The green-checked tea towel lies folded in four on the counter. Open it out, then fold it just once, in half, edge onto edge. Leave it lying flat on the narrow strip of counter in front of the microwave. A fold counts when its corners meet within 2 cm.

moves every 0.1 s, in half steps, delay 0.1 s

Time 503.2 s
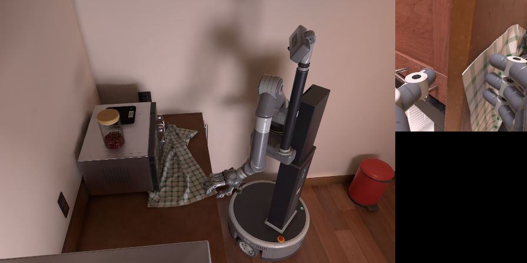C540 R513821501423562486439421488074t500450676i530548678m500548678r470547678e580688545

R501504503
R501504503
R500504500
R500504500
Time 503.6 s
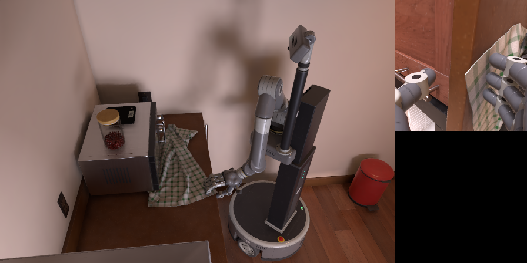C540 R513822501423562486439421488074t500450676i530548678m500548678r470547678e579688544

R500504500
R500504500
R501504498
R501506498
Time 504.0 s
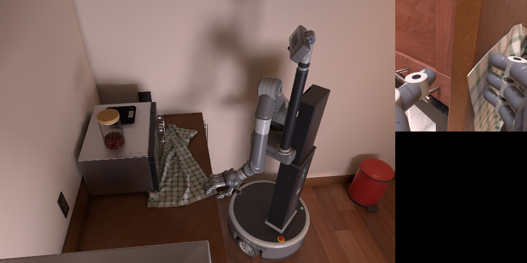C540 R513823501422562486440421488075t500450676i530549678m500548678r470548678e579689544

R500500500i500499500
Rm500499500
hold
hold
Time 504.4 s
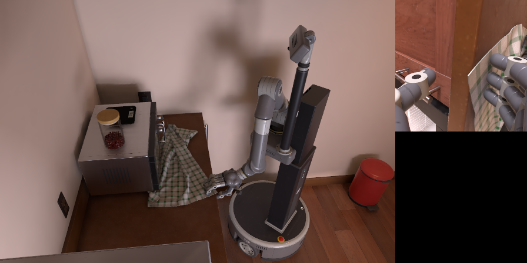C540 R513823501422562486440421488075t500450676i530549678m500549678r470549678e579689543

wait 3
Ri500498500r500499500
R500502500
hold
R502502501
R504502502r500498500
R509502505m500499500
R513502505
R517502506
R520502508i500497501m500498500
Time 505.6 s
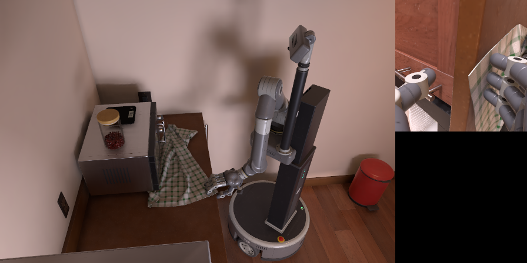C540 R515823501422562486440421488075t500450676i530549678m500549678r470549678e579689543

R521502511
R521502511i500496500
R522502509
R520502508r500497499
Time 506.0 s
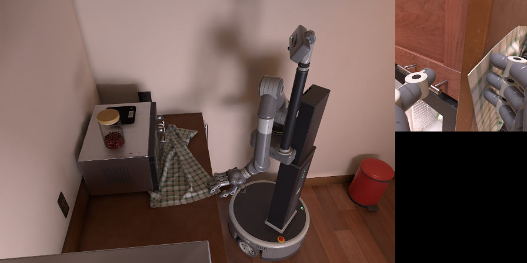C540 R519823503422561486440421488075t500450676i530549679m500549678r470549678e581688544

R516502508
R512502506
Ri500496499r500498500
R504502502m500498499
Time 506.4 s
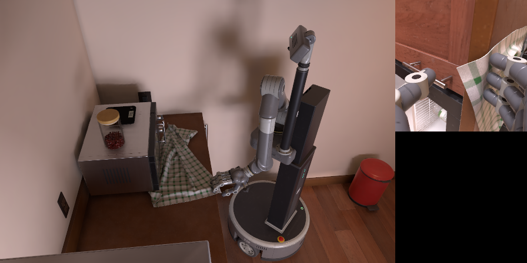C540 R523823505422561486440421488075t500450676i530549678m500548678r470548677e582687544

hold
hold
Ri500496500m500498500
hold
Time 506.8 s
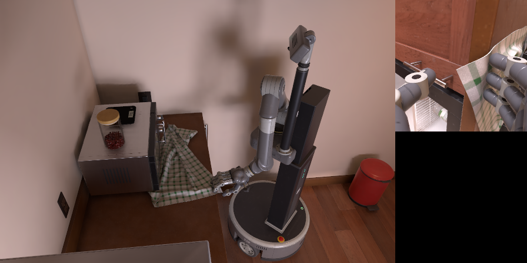C540 R523823505422561486440421488074t500450676i530548678m500548678r470548678e582687544

Rr500498501
hold
R500500500500500500500t500501499i500498500r500499500
R498498499501502503500t500505499i500497500m500498500r500497500
R496496498501506507500t500501500i500500501m500500501r500499500e491510491
R495490497500508513500t500503500i500498500m500498500r500498500e484516487
R492486498498508517500i500497500m500497500r500497500e484518483
R492488498498506517500t500503500i500498500m500498500r500498500
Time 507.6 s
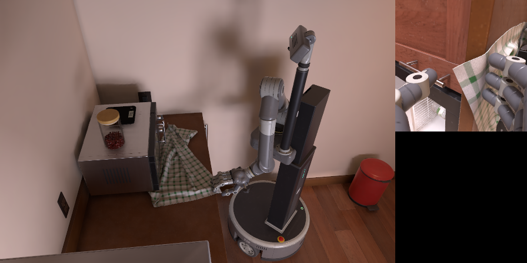C540 R522822505419557489444418490071t500452676i530547678m500547678r470546678e581689542

R492488498498506517500t500501500i500499500r500499500e493522478
R493490496498502517500t500505500i500495500m500495500r500495500
R494492499498500517500t500505500e496522478
R496494500498500517500i500495500m500495500r500495500
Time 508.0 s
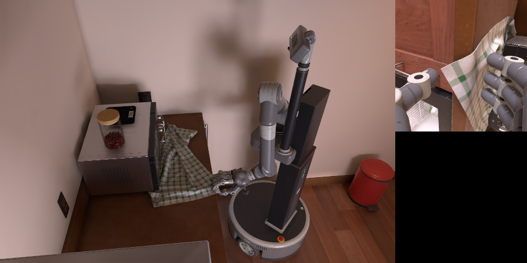C540 R521819504413548492453412493067t500454676i530545678m500545678r470544678e579693538

R498494499499500515500t500509500i500491500m500491500r500491500
R499494497499500511500t500502500i500499500m500499500r500499500e499514484
R501494498501500507500i500499500m500499500r500499500
R499494502t500505500i500495500m500495500r500494500
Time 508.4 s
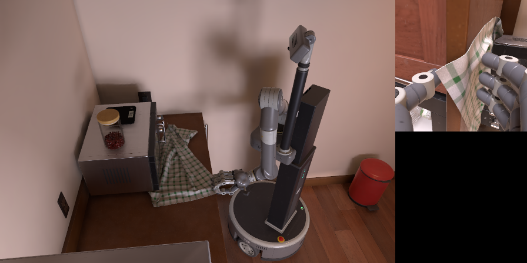C540 R520817504407537491464407494051t500462676i530536678m500536678r470536678e579697533

R500494500499500502500t500511500i500488500m500488500r500488500
R502494501t500512500i500488500m500488500r500487500
R504494500t500512500i500487500m500488500r500487500
R506492501t500502500i500499500m500499500r500498500
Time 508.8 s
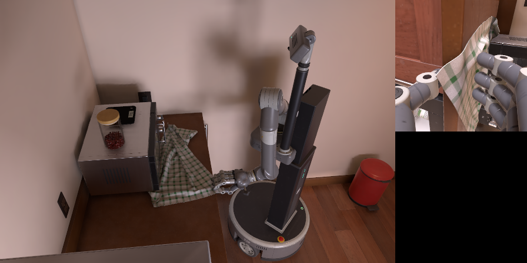C540 R520816504407535491465406494040t500467676i530530678m500530678r470530678e579697533

R506492501t500505499i500497499m500497499r500497499
R506494501t500505500i500495500m500495500r500494500
R504496502t500505500i500495500m500495500r500495500
R502498501t500504500i500495500r500495500
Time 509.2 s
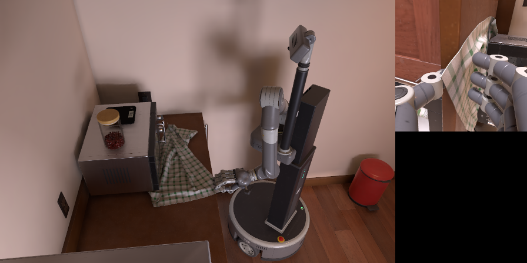C540 R521814504407535491465406494025t500475676i530523678m500523678r470522678e580696534

Rt500505500i500495500m500495500r500496500
Rt500505500i500495500r500495500
R503500499i500495500m500495500r500495500
Rt500505500i500495500m500495500r500494500
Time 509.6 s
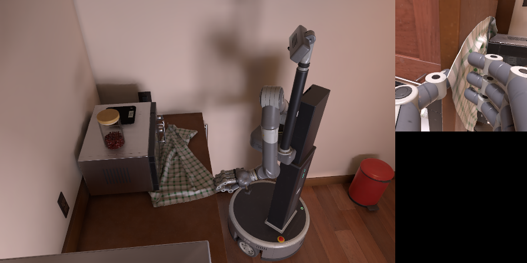C540 R521814504407535491465406494014t500480676i530517678m500517678r470516678e580696534

Rt500505500i500495500m500495500r500494500
Ri500495500m500495500r500494500
Rt500505500i500495500m500495500r500494500
R502498501t500505500i500495500m500495500r500494500
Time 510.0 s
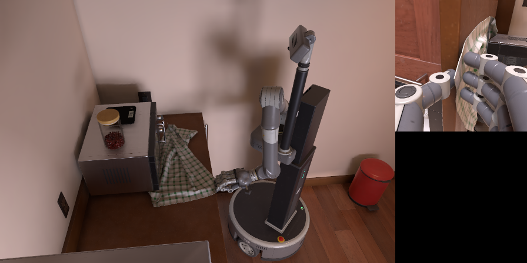C540 R522814504407535491465406494003t500485676i530511678m500512678r470509678e581696534

Ri500495500m500495500r500495500
Rt500506500i500494500m500494500
Rt500503498i500499499m500496498r500498499
Rt500508497i500497498m500493497r500496498
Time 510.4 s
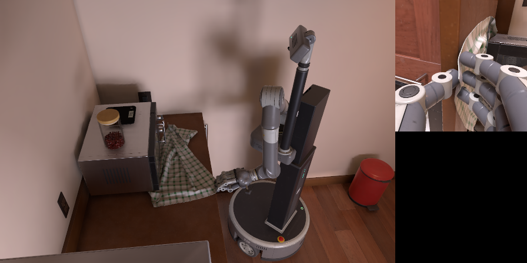C540 R522814504407535491465406494000t500487677i530506678m500511680r470504679e581695534

Rt500512495i500496498m500491496r500495498
Rt500512495i500495498m500490496r500495498
hold
R500500500
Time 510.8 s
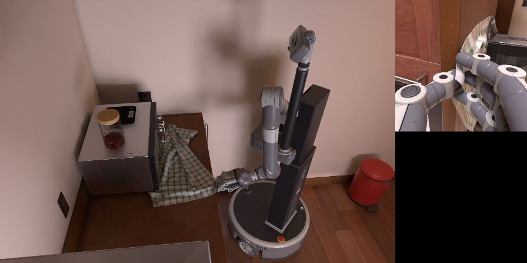C540 R522814504407535491465406494000t500490676i530501676m500512680r470499677e581695534

hold
hold
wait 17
R500494500501500498500
R499488502501500494500
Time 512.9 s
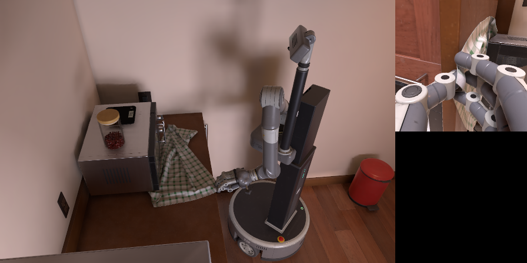C540 R522814504407535491465406494000t500492675i530500676m500513680r470498676e581695534

R496482503500500491500
R494474503500500487500
R496466500499498484500
R496462503498498481500
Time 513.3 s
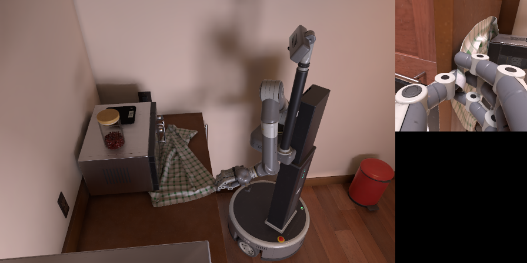C540 R521810504409541491459409494000t500493675i530500676m500513680r470498676e581689542

R495460502499498479500
R493460501499498477500
R493464501499498477500
R490468502499498479500
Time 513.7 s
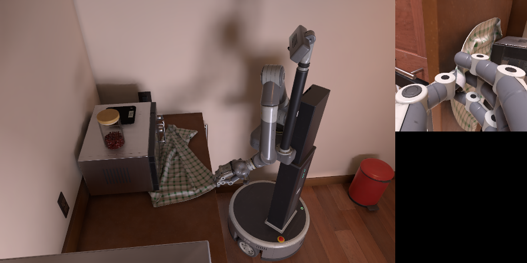C540 R520802504417554489446416494000t500493675i530499676m500513680r470498676e584679558

R488472501498498479500
R486474502496498478500
R483476502496496478500
R480476503496496478500
